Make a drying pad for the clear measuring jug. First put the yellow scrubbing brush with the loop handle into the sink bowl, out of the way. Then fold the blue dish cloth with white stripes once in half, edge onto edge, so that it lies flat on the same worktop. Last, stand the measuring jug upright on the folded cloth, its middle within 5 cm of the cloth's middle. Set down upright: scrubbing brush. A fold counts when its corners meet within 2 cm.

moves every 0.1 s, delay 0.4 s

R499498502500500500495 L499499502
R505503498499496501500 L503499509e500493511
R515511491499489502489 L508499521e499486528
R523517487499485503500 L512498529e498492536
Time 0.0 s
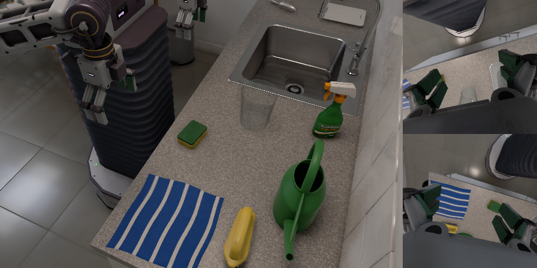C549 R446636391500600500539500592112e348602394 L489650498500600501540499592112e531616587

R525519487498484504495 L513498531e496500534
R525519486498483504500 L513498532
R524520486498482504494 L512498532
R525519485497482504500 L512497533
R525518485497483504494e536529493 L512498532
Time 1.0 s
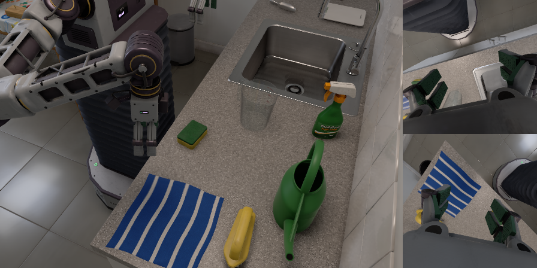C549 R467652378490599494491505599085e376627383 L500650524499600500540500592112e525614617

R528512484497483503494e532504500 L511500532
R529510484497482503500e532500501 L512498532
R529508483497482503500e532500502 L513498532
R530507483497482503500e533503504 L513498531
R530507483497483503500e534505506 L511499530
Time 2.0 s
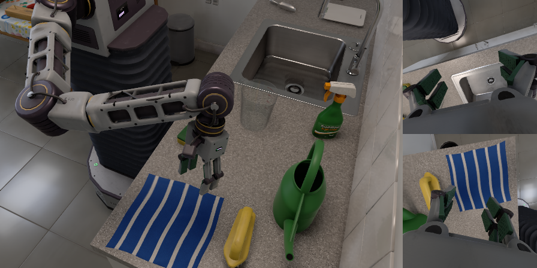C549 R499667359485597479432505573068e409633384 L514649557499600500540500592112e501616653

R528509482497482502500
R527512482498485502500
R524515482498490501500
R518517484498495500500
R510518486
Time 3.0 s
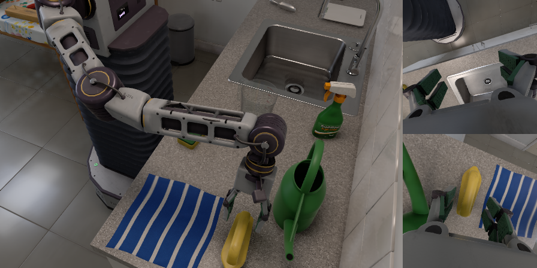C549 R527682342487594469406499535067e439632395 L516649562499600500540500592112e496616657

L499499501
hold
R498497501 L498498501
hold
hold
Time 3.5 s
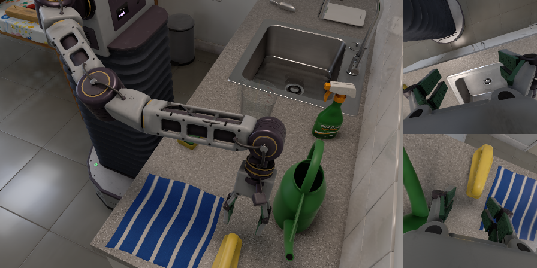C549 R527683341488594468406500535067e439632396 L516649562499600500540500592112e496616657

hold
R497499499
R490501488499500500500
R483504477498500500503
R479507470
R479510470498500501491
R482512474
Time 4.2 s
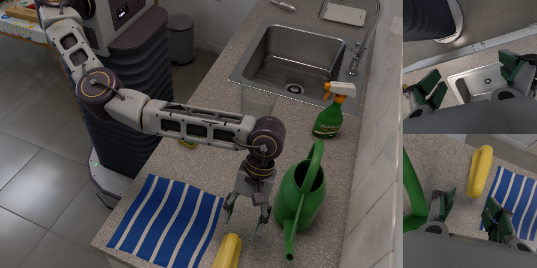C549 R526683341488594468406500535067e439632395 L516649562499600500540500592112e495616658

R488514480499499500491
R491513484
R493511489
R496505495
hold
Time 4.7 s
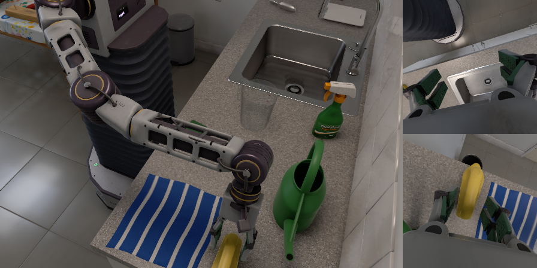C549 R518688326487593466406500535061e436633394 L516649562499600500540500592112e495616658

hold
R499498502500500500460
R499498501500500500460
R499498501500500500460
hold
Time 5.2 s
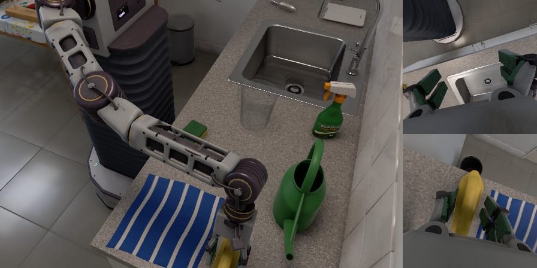C549 R515693320487593465406500534058e437634395 L516649562499600500540500592112e495616657

R498498502
R498498502499500500460
R498498502500500500468
hold
R499496501
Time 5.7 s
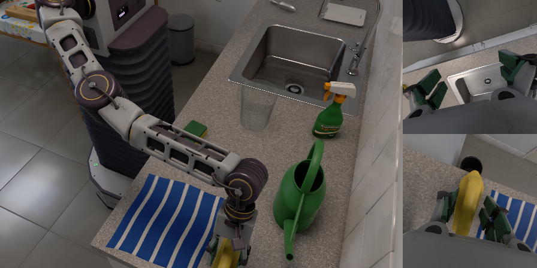C549 R515693320487593465406500534050e438634395 L516649562499600500540500592112e495616657

R498482503
R497466505
R496455507e495483495
R496451508e497481497 L498498502500500499500
R496452507e500483499
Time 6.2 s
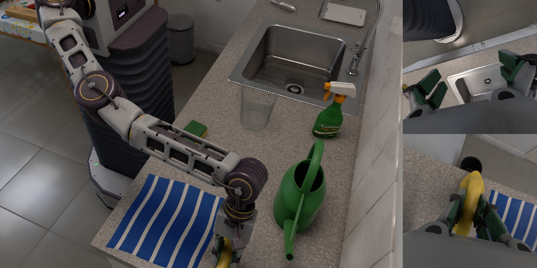C549 R515693320487593465406499534025e438634395 L516649562499600500540500592112e495616658

R497460506e503486501
R498476504e504489502
Re506495503
hold
hold
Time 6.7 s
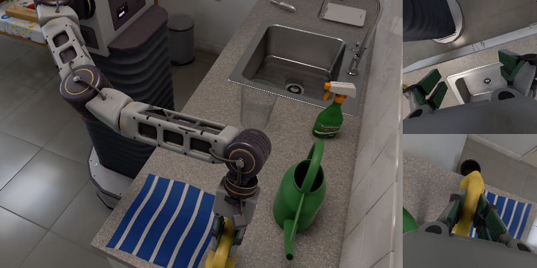C549 R514671323487593465406500534025e433627391 L516649562500600501540500592112e495616658

R501492516
R503485532
R505481543499497500500
R506480548500494500500
R507480551501490500500
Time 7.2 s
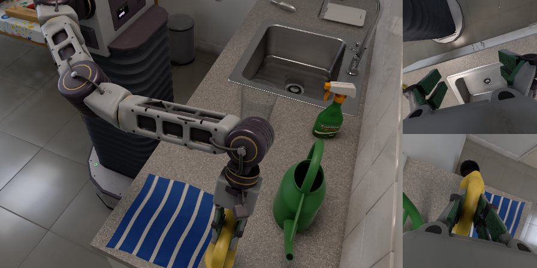C549 R514666324487593465406499534025e433624391 L516649562500600501540500592112e495616658

R507479551501487500500
R508479551501486500500e499497499
R508479552501486501500e502496501
R508480553501486501500e506496502
R509482554501486500500e509496503 L499499501
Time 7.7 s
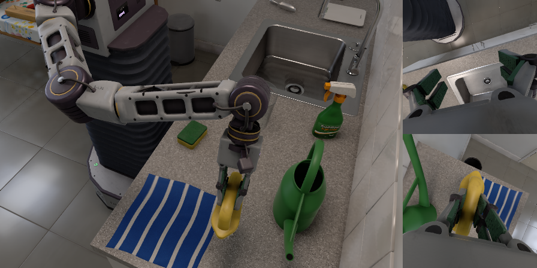C549 R517657345491593463403501525025e426626388 L516649562500600501540500592112e495616658

R511485553500486500500e509491503
R512487553500486500500e510483503
R513492554501485500500e512484504
R514495554501485500500e515487506 Le502500498
R515496554501485500500e517488508
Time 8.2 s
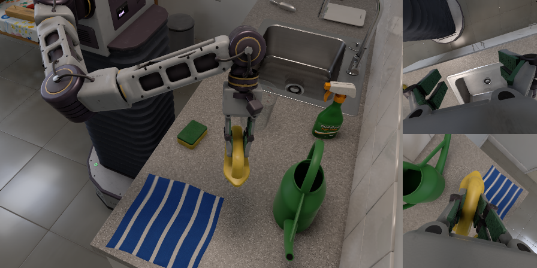C549 R521648373500593462400500499025e425625387 L516649562500600501540500592112e495616658

R515497553500486500500e520492510
R515498553500486500500e523498512
R515499553500485500500e525500514
R515498552501486500500e523499514
R515499553501486500500
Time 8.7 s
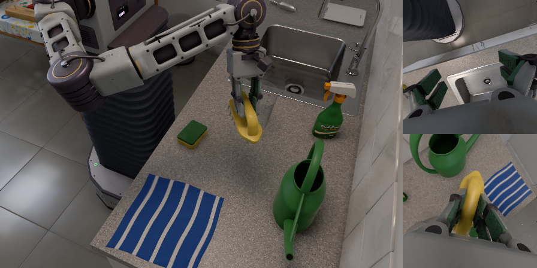C549 R529644401510593464404500473025e431617390 L516649562500600501540500592112e495616658

R515498553500485499500
R515498552500486499500
R515498552500486500500
R515498551500486500500
R515501552501485500500e524496524
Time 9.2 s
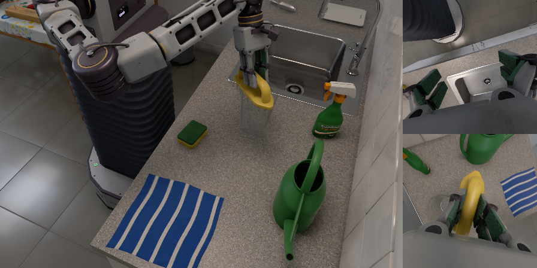C549 R537644430519593468414499448025e443616397 L516649562500600501540500592112e495616658

R515504550501486499500e522498524
R516509549500485499500
R518515546500485499500
R519520544501486500500
R520526542501486500500
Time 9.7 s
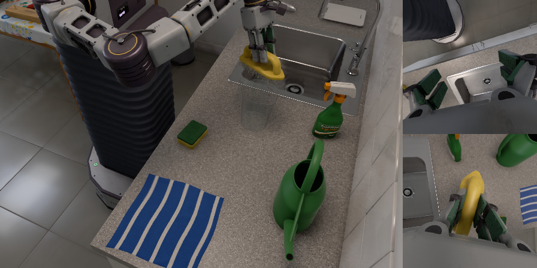C549 R546645459526593474431499427025e456615409 L516649563500600501540500592112e495616658

R520528539500486499500
R520530538500486499500
R519530537500489499500
R519530537500493499500
R519531537
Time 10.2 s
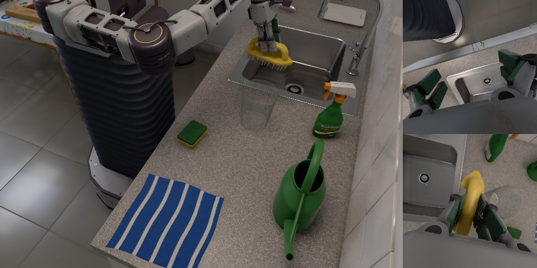C549 R556654485532593483453500412025e468618424 L516649563500600500540500592112e496617657

R519533536501499499500
R517538531
R513543525
R508547516
R504551509500500499500
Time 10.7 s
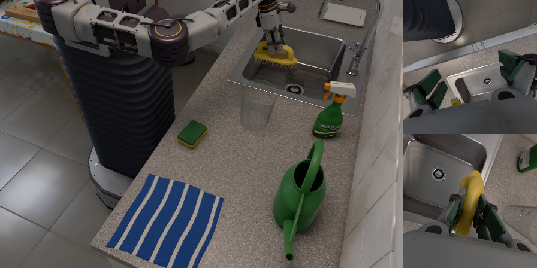C549 R567672506534593488469499405025e476625442 L516649563500600501540500592112e496617657

R501553503
R499552499
R498551498
R498547497
R498540498e495515517
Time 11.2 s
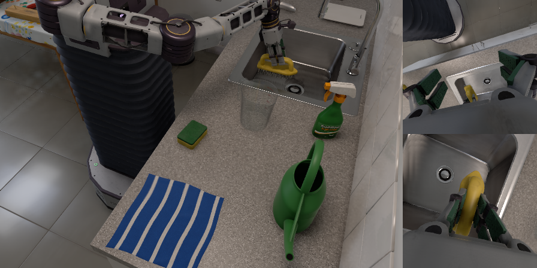C549 R574696519535593488469500405025e478636459 L516649563500600501540500592112e496617657

R498536497
R498530497
R497526497
R498519498
R498513499
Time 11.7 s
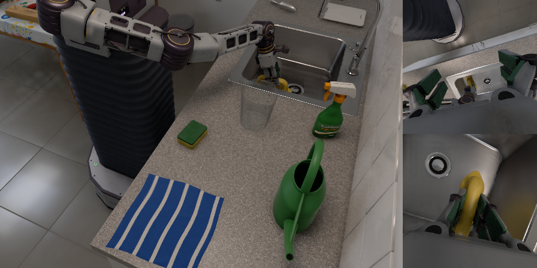C549 R574723519535593488469500405025e475647466 L516649563500600501540500592112e496616657

R498506499
hold
hold
hold
R497503498500500500531
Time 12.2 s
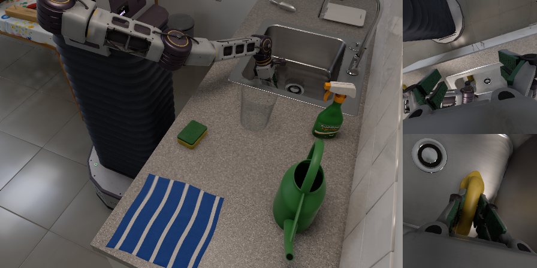C549 R575735519535593489469500405025e473652472 L516649563500600501540500592112e496616657

hold
hold
hold
hold
R498497499
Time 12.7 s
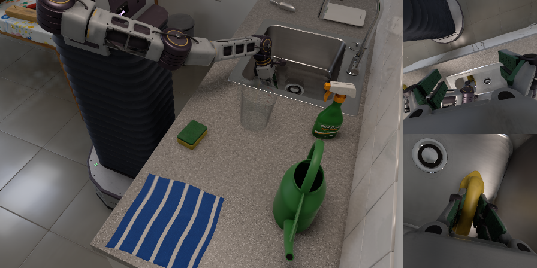C549 R575735519535593489469500405026e473652472 L516649563500600500540500592112e496616657

R498489499
R498474499
R497458498
R496449497
R496444497500505501500e506474486
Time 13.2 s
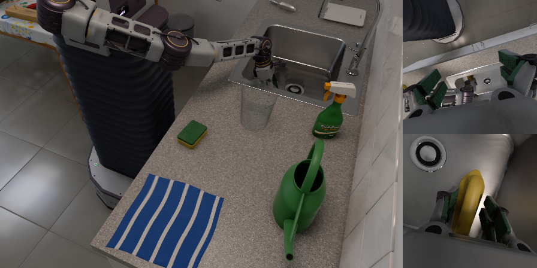C549 R574737519535593488469500405056e473653472 L516649563500600500540500592112e496616657

R495443497501512503500
R493443495502518504500
R490444491502520504500
R486446485502520504500
R482448479503520504500
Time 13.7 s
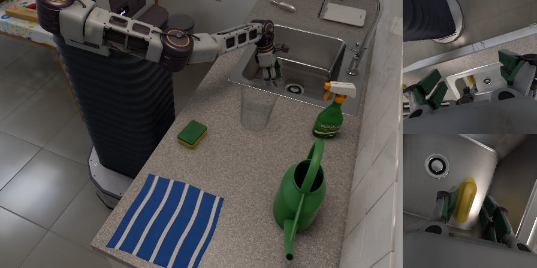C549 R573715518535593488466500406056e476644461 L516649562500600500540500592112e496616657

R478454474503519504500
R474457470503520504500e497486475
R472461468503520504500e495488473
R471463466503520503500e492491470
R470466464503519503500e489487466
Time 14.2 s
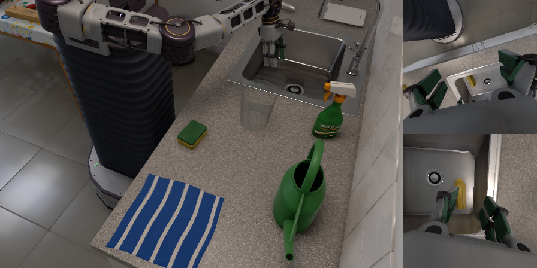C549 R568687512524595482437501423056e478633456 L516649563500600500540500592112e496616657

R468469461504520503500e486476461
R467474459504520503500e483469459
R467479457504520503500e477467458 Le501501499
R466486455505520503500e472476458
R465491454505520502500e468491458
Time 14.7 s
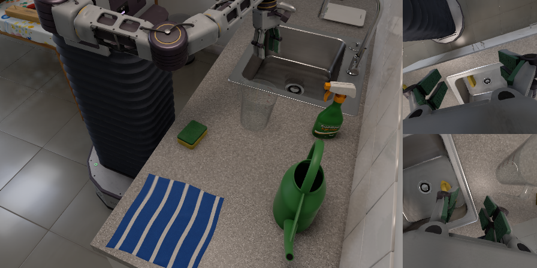C549 R554666494512597481413501450056e474627437 L516649563500600500540500592112e496616657

R465496454505520502503e467504461
R465498454504519502500e465506464
R466500454504519501495e461506465
R465501454505520501500
R466499454505520500493
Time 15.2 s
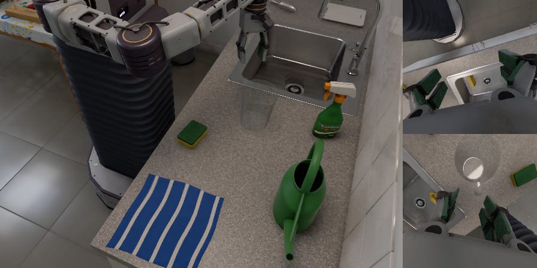C549 R537657471504599486401501484056e460614413 L516649563500600500540500592112e495616657

R466501454504520500500
R466503454504519500500
R466505453504520499500e449502479
R466507453503520499496
R467508455502519500500
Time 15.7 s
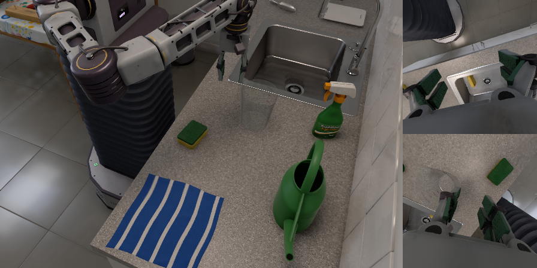C549 R520657446500600494402501520049e437618394 L516649562500600500540500592112e495617658

R467511456501519501500
R468512456500519501500
R468513456500519501495
R468513456500519500500
R467513456499519500500
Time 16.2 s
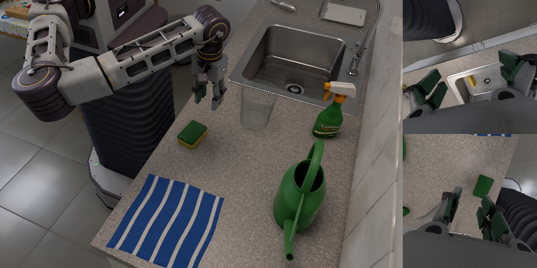C549 R502661421501600500416501554045e410620383 L516649562500600500540500592112e495616658

R467513456499519501500
R468513456500519500496
R468513456500519500500
R468513457500519500500
R468513457499519500500
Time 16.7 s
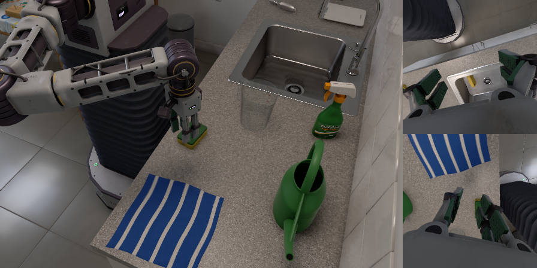C549 R486668397501600500440500580040e386621381 L516649562500600500540500592112e495616658

R468513457499519500500
R467513456500519500500
R468512458500519500500
R469513457499519500500
R469515458499519500500
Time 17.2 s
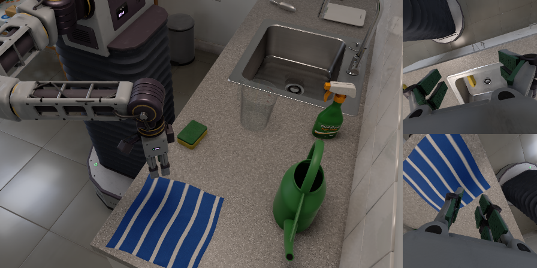C549 R469676373500600500473500596036e368620384 L516649562500600501540500592112e495616658

R471517461500519500500
R475519466500519500500
R480522472499519500500
R485524480499515501500
R491524487499507500500
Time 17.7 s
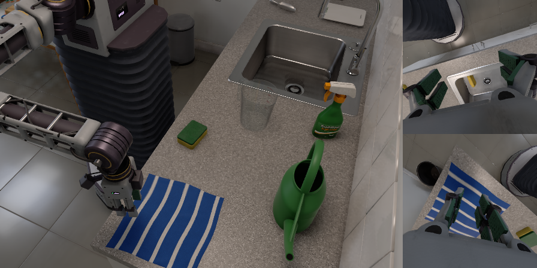C549 R453685348500600500508500600036e359618387 L516649562500600501540500592112e495616657

R495518493
R497508498499500500500
hold
hold
R500497502
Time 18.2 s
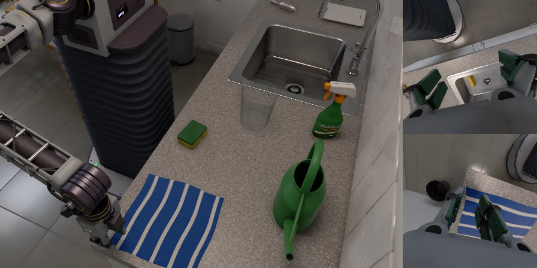C549 R443698334500600501536499593036e360618387 L516649562500600501540500592112e496616657

hold
R501497502
hold
hold
R500498502
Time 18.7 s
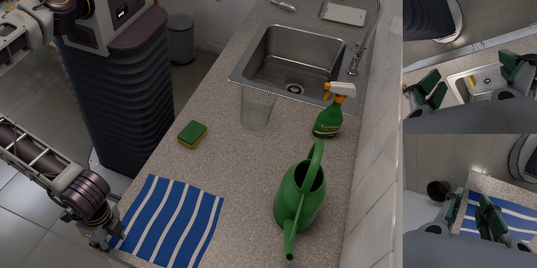C549 R442700333500600500536500593036e360619387 L516649562500600501540500592112e495616657

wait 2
R500508502500500500496
R501517503
R501518502
R500513501
R499506501
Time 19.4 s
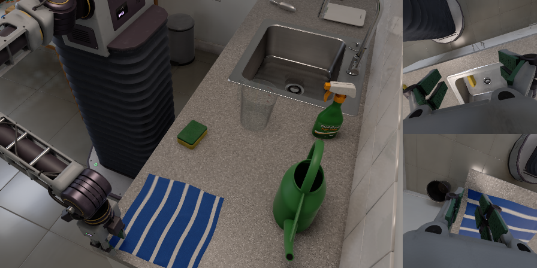C549 R443700333500600500536500593036e360619387 L516649562500600501540500592112e496616657

R499505502
hold
hold
R499503502499500500492
R500501504499500500484
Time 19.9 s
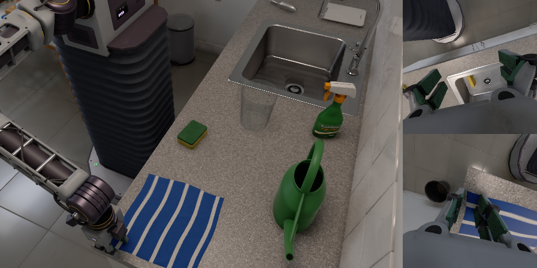C549 R444707334500600500536499593032e362620386 L516649562500600500540500592112e496616657

R501501506
R500501505499500501490
R500501505
R501501505500500500495
R501501506
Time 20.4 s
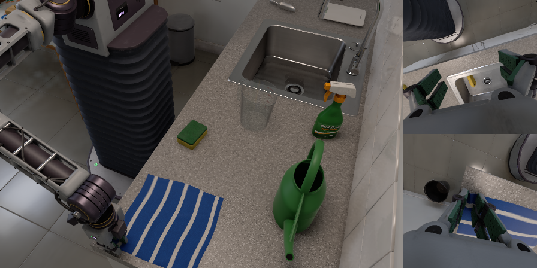C549 R444707335501600501536499593016e362620386 L516649562500600501540500592112e496616657

R501501506
hold
R500499504
R502493509
R504486515
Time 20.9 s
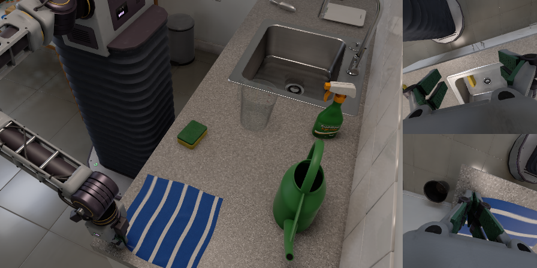C549 R445707337500600500536500593003e362620386 L516649562500600501540500592112e496616657

R506481518
R506481519
R506483518
R505486514
R503491508500500500500
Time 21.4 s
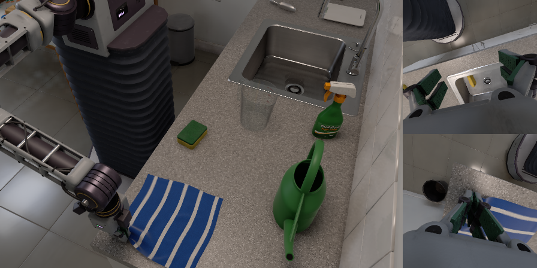C549 R446704341500600500536500593003e360619387 L516649562500600501540499592112e496616657

hold
hold
R499498501
hold
hold
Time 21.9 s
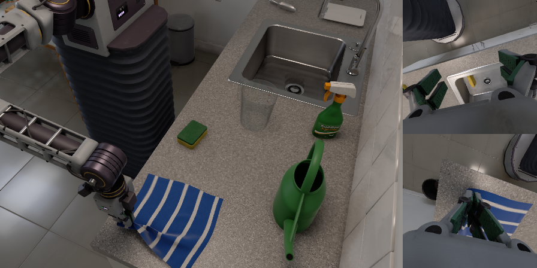C549 R449697348500600500536500593003e358617388 L516649562500600501540500592112e496616657

R499499501
hold
hold
hold
R502487512
R506476522
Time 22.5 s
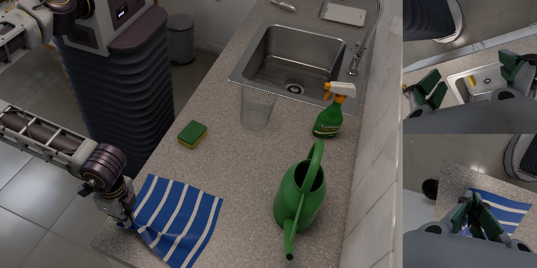C549 R449698348500600500536500593003e358617388 L516649562500600501540500592112e496616657

R509471527
R509472528
R509478530
R510488530
R510505528
R508520526
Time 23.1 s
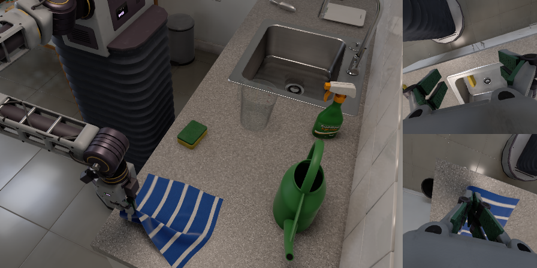C549 R451690355500600500536500593003e356616388 L516649562500600501540499592112e496616657

R508527526
R508527525
R507525523
R506522520
R505518518
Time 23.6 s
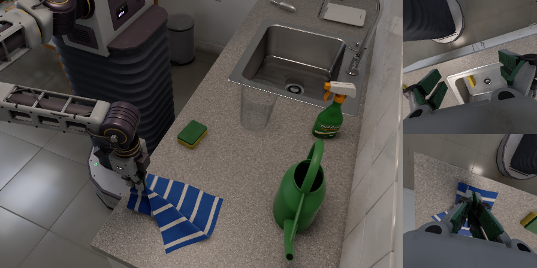C549 R456689370500600500536500593003e357616388 L516649562500600501540500592112e496616657

R503513513500500500518
R502505508
R500499503500500499538
R499496501
hold
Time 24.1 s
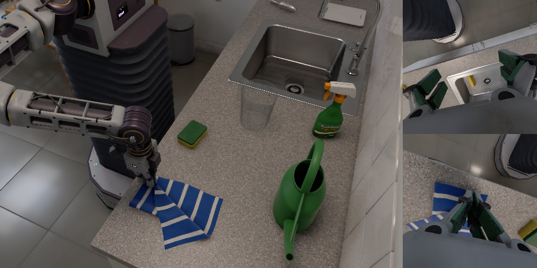C549 R460702381500600500536500593003e362619386 L516649562500600501540500592112e496616657

hold
R500498500500500500518
R500499500
R499500501
hold
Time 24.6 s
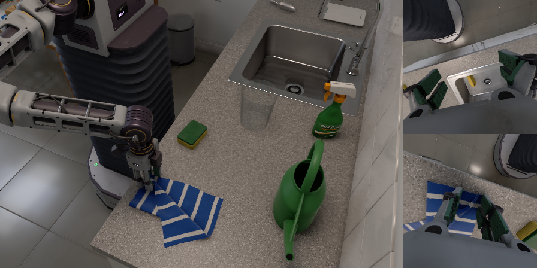C549 R460704383500600500536500593042e362620386 L516649562500600501540500592112e496616657

R499499501
hold
hold
hold
hold
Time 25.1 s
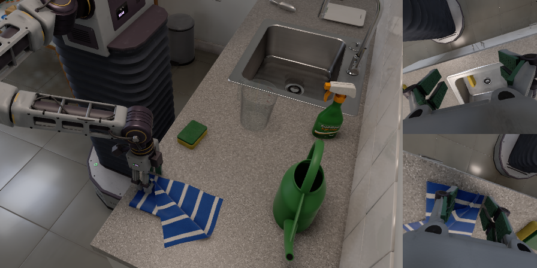C549 R460704383500600500536500593060e362620386 L516649562500600501540500592112e496616657

hold
R499499500
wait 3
R503501508
R506503516
R507502521
R508499523
R508498522
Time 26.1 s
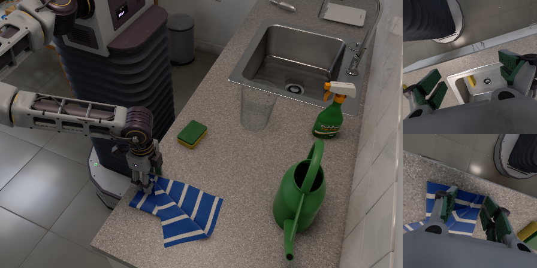C549 R460704383500600500536500593060e362620386 L516649562500600501540500592112e496616657

R506499518
R503503510
R501507504
R499505501
hold
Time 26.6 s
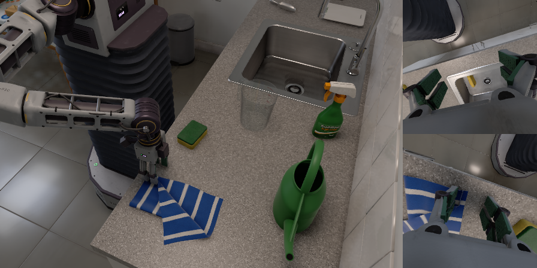C549 R464705393500600500536500593060e366622385 L516649562500600501540500592112e496616657

hold
R499501501
R499494501
R499484501
R499476500
